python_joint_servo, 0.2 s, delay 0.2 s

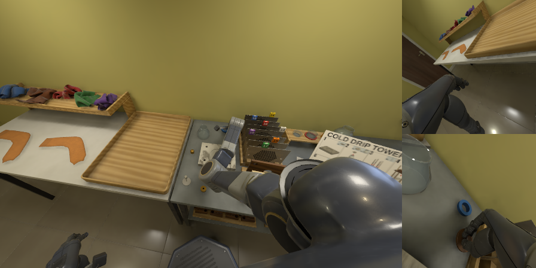R joints -3 47 62 61 -36 -50 -25, 570 -492 29, -9 -17 -98, 88 -48 0, 5, tips 16 32 124, 23 47 124, 6 58 125, -10 43 56, -22 42 51. L joints 69 -40 -16 133 21 -62 -48, 297 296 79, 12 4 -99, -95 -28 -13, 96, tips 15 12 123, 21 -106 124, 4 -106 125, -13 -107 122, -28 -104 102. Torso joints 583. Base. Head -26 46. Camera 105 -36 686, 63 -30 -72, -44 -90 0
right.servo_j([-0.048, 0.815, 1.088, 1.071, -0.626, -0.869, -0.438])
right.gripper.move(0.005)
right.move_thumb(0.016, 0.032, 0.124)
right.move_index(0.023, 0.047, 0.124)
right.move_middle(0.006, 0.058, 0.125)
right.move_ring(-0.010, 0.043, 0.056)
right.move_little(-0.022, 0.042, 0.051)
left.servo_j([1.211, -0.695, -0.281, 2.329, 0.372, -1.086, -0.836])
left.gripper.move(0.096)
left.move_thumb(0.015, 0.012, 0.123)
left.move_index(0.021, -0.106, 0.124)
left.move_middle(0.004, -0.106, 0.125)
left.move_ring(-0.013, -0.107, 0.122)
left.move_little(-0.028, -0.104, 0.102)
torso.move(0.583)
base.move(0.000, 0.000, 0.000)
head.move(-0.450, 0.798)

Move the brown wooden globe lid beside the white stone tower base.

right.servo_j([-0.057, 0.828, 1.079, 1.112, -0.625, -0.914, -0.449])
right.gripper.move(0.000)
right.move_thumb(0.015, 0.040, 0.122)
right.move_index(0.023, 0.046, 0.124)
right.move_middle(0.006, 0.051, 0.122)
right.move_ring(-0.010, 0.042, 0.056)
right.move_little(-0.021, 0.041, 0.052)
left.servo_j([1.211, -0.695, -0.280, 2.330, 0.373, -1.086, -0.836])
